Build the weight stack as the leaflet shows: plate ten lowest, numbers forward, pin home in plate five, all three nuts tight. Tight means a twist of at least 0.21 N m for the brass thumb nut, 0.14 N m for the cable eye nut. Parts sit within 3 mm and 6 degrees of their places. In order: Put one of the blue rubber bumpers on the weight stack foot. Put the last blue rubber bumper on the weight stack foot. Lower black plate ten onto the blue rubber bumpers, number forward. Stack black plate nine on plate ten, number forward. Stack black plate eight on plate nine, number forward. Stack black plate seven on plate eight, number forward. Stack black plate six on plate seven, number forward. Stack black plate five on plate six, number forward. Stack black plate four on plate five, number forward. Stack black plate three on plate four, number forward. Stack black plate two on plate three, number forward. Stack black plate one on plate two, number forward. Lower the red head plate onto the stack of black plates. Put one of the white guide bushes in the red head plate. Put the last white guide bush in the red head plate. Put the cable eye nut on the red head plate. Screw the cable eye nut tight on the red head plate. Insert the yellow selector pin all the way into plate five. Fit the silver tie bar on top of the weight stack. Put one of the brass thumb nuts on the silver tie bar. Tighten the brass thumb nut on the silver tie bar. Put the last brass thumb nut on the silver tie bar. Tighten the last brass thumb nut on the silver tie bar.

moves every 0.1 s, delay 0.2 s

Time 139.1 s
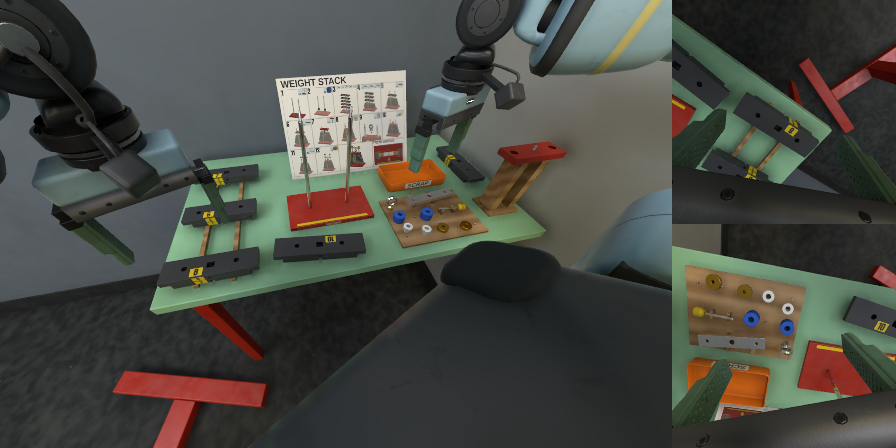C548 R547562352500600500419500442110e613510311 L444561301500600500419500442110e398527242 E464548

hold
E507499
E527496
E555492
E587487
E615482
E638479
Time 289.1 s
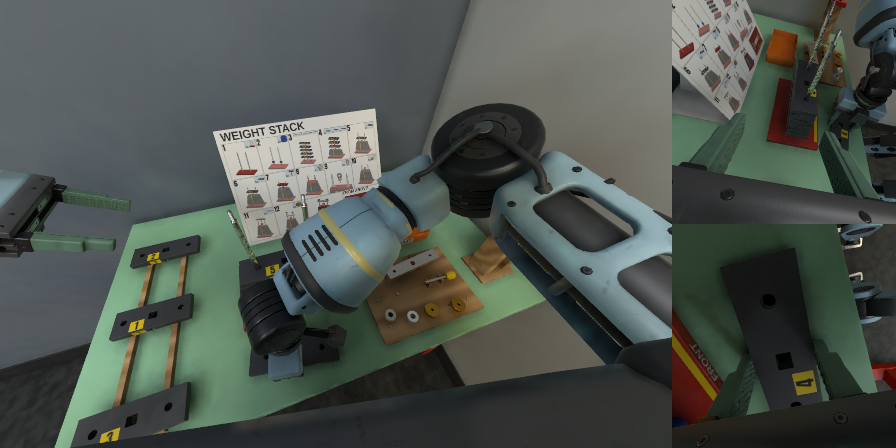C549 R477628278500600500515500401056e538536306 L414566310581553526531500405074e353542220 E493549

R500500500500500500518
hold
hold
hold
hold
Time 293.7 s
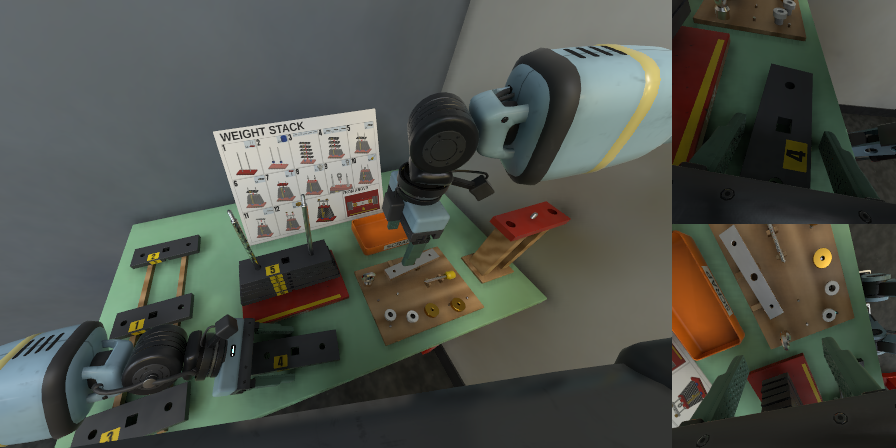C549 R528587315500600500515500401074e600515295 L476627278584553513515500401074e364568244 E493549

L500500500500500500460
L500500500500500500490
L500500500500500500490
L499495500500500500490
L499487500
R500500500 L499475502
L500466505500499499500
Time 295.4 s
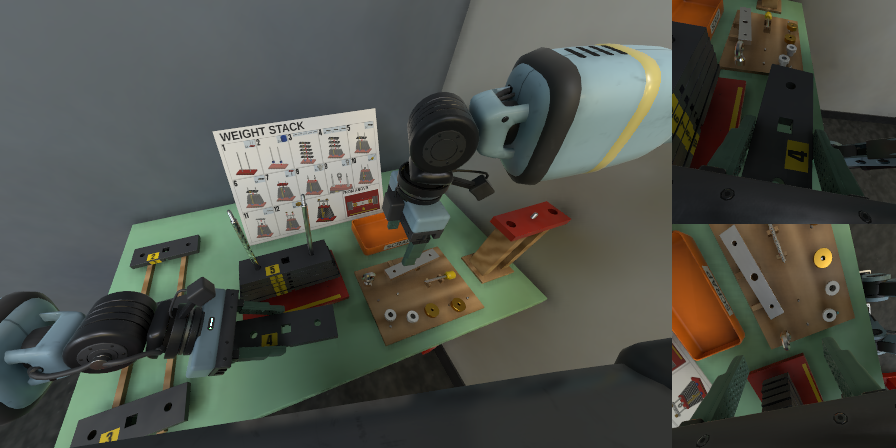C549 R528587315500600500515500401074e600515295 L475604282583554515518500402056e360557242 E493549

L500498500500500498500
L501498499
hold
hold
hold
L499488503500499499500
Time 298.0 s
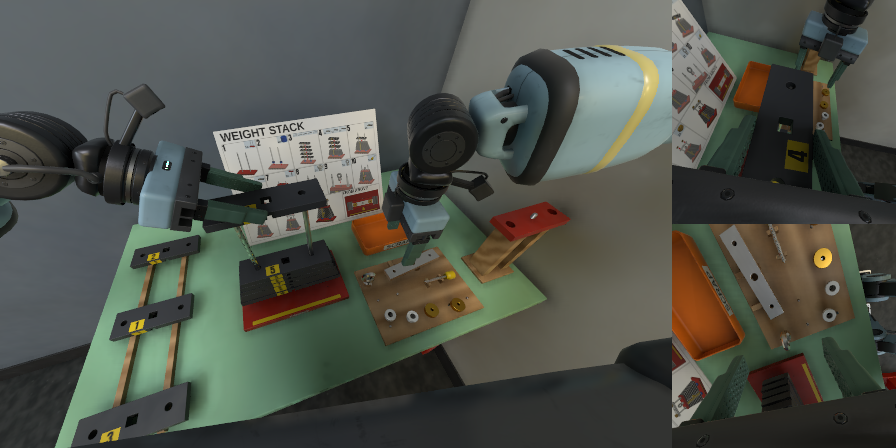C549 R528587315500600500515500401074e600515295 L470558313580553526531500405056e364540253 E493549

L501499500
L502499500500501499500
L502502500
L501504500
L500505499
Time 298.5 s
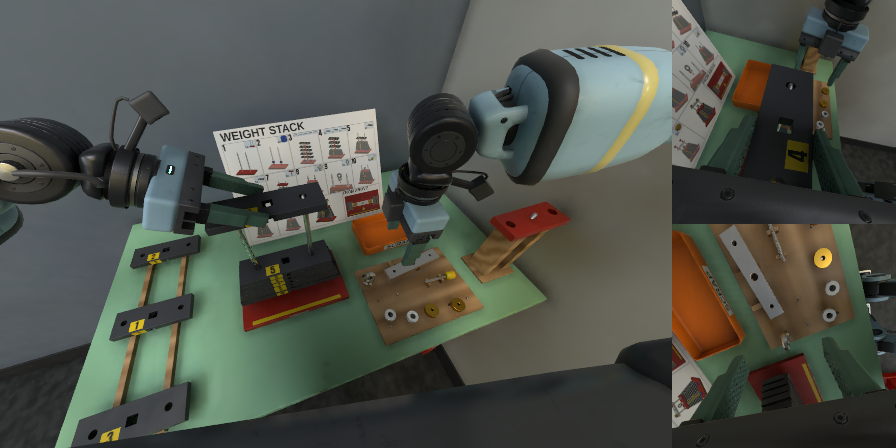C549 R528587315500600500515500401074e600515295 L470559313580553526531500405056e365541254 E493549

L499503499
hold
L500499500
hold
hold
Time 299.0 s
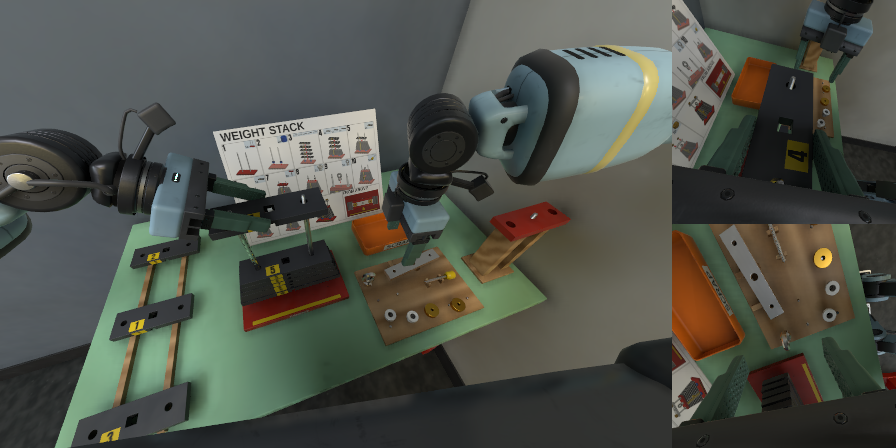C549 R528587315500600500515500401074e600515295 L471562313581553526530500405056e365542254 E493549

hold
hold
L500497499
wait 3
L499509500
L499523499
L499538499
L499545499
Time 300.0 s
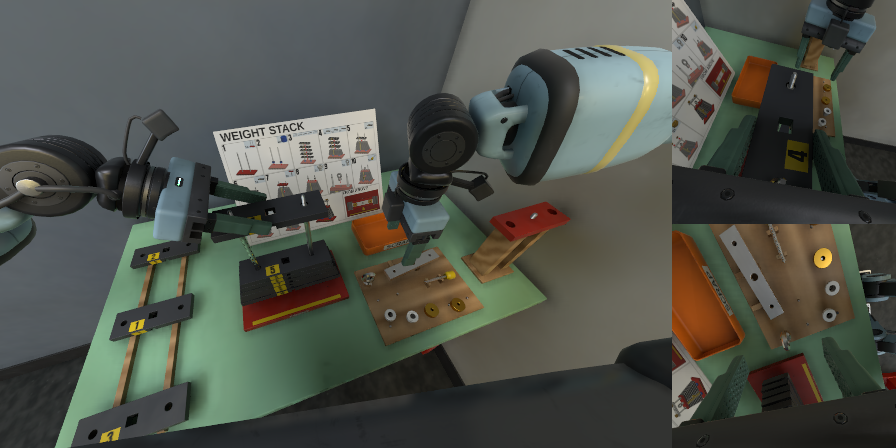C549 R528587315500600500515500401074e600515295 L470566314581554526530500405056e364543254 E493549

L500546499e501516499
L501541499
L500530499
L499520498
L499513499
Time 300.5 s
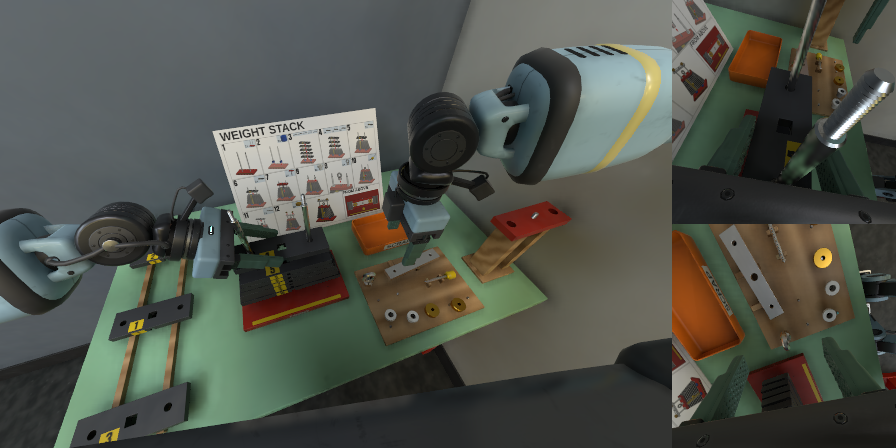C549 R528587315500600500515500401074e600515294 L471589313581553526530500405056e365552253 E493549

L500510500
L500505500
L500503499500500501518
hold
L500501499
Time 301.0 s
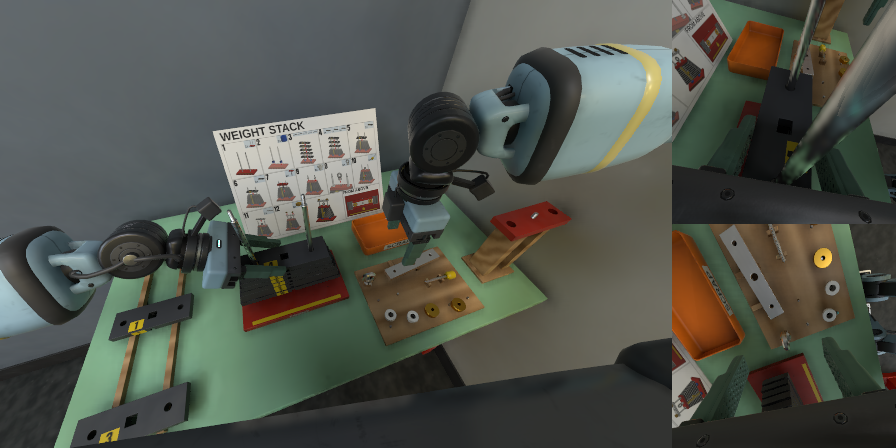C549 R528587315500600500515500401074e600515294 L471595313581553526530500405056e365556253 E493549

hold
hold
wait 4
L499501501
hold
L500500500
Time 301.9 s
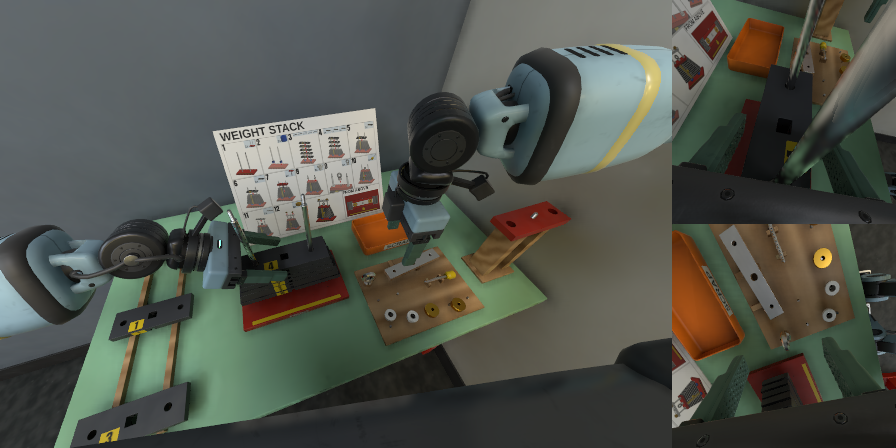C549 R528587315500600500515500401074e600515295 L471595313580554526530500405074e365556253 E493549

hold
hold
L491494497
L479489494
L466485493
L457485493
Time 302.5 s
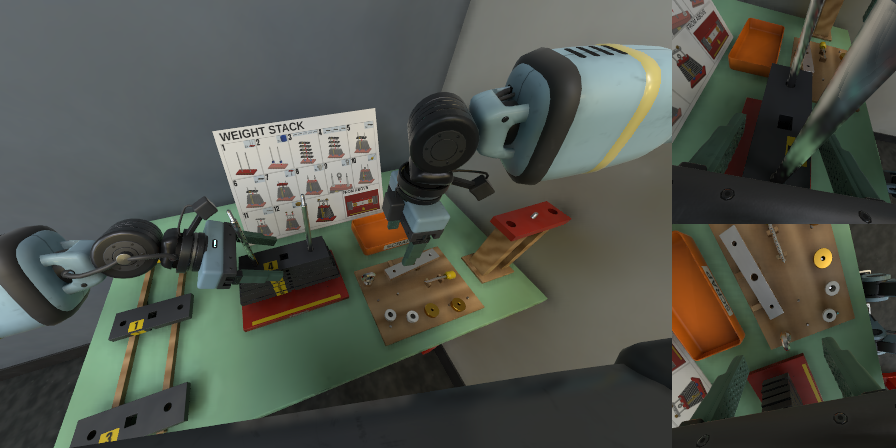C549 R528587315500600500515500401074e600515294 L468594313580554526530500405074e364555251 E493549

L451492492
L450502490
L455507480
L461508469
L466509460
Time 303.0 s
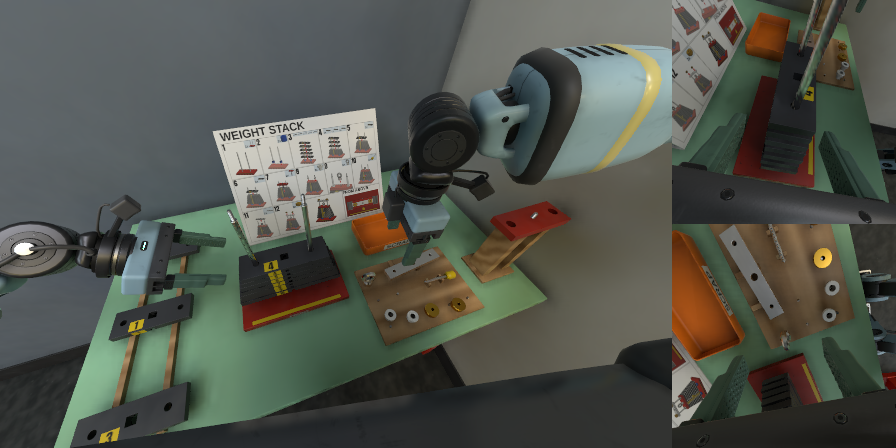C549 R528587315500600500515500401074e600515295 L443590308580554526531500405074e356552232 E493549

L469510457
L472510455
L474510455500500499500
L475510455e506480454
L475510455
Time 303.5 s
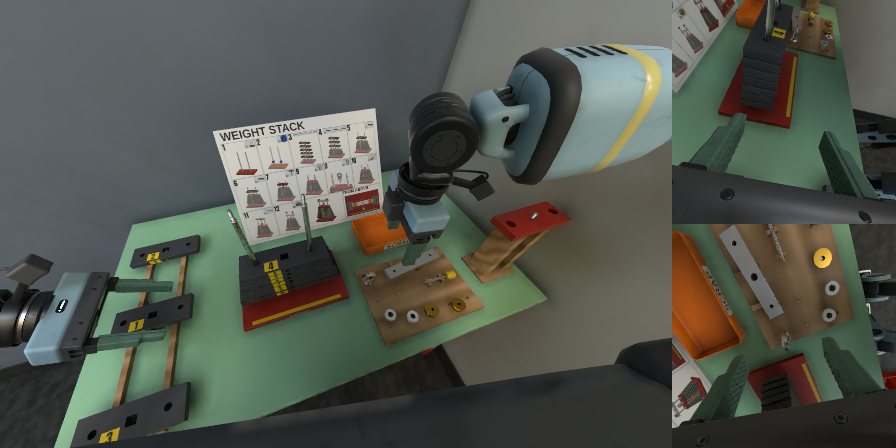C549 R528587315500600500515500401074e600515295 L426595285580553526531500405074e353543206 E493549

L477510456
L477511456
L478512458
L480515460
L486517471
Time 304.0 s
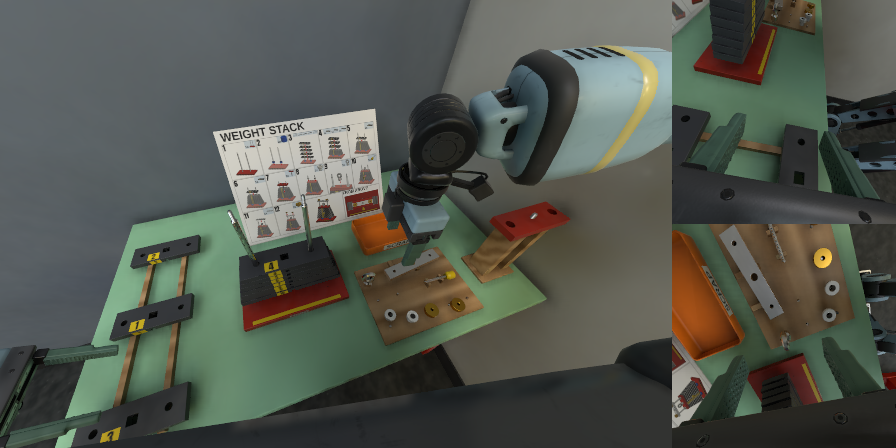C549 R528587315500600500515500401074e600515295 L412601261581553527531500405074e358533183 E493549

L492517484
L496511494
hold
hold
hold
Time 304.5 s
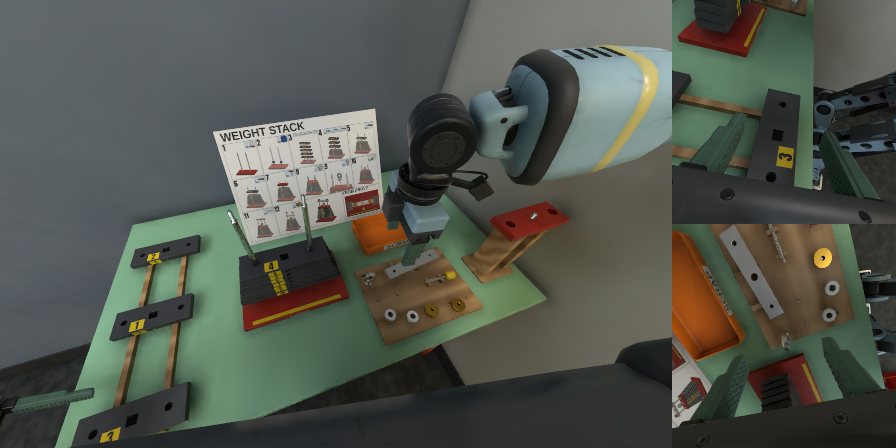C549 R528587315500600500515500401074e600515295 L407608250581553526531500405074e361530176 E493549

L504512501
L507524502
L508529503
L508528503
L506523502
L504516501
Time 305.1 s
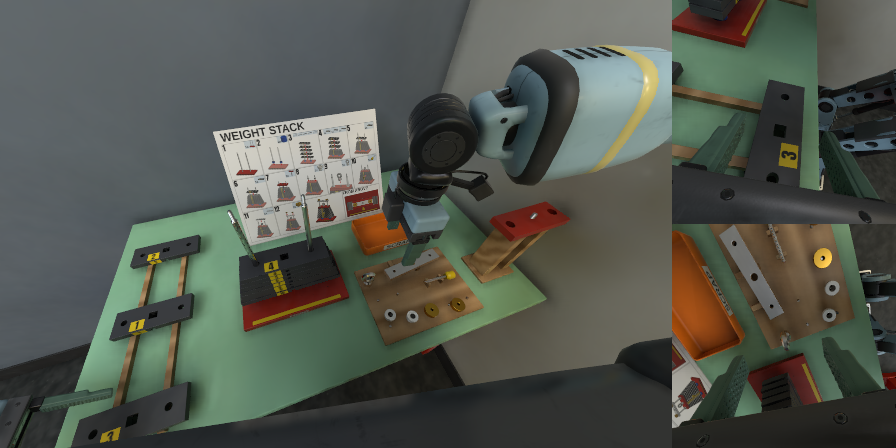C549 R528587315500600500515500401074e600515295 L409617251581553526531500405074e359534182 E493549

L502508500
hold
L500500500
L500500500500500500460
L500500500500500500460
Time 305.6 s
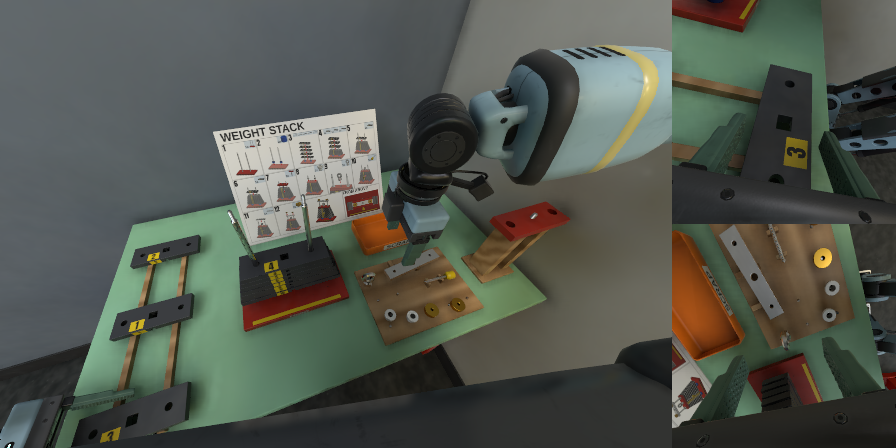C549 R528587315500600500515500401074e600515295 L411624252581553526531500405074e357537187 E493549

L500500500500500500460
L500500500500500500460
L500499500500500500490
L501491501500500500490
L503482503500500500490e504495489
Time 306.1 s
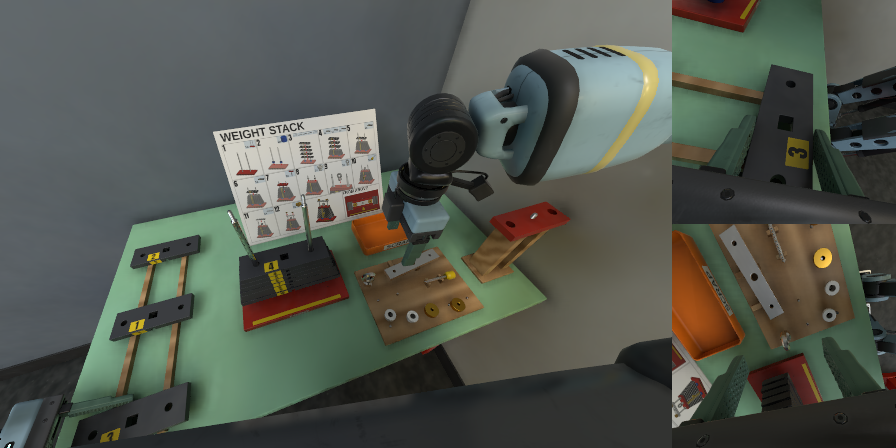C549 R528587315500600500515500401074e600515295 L411624252581553526531500405056e357537187 E493549

L507470508500500500500
L511461512
L513461514
L513467514
L511474511
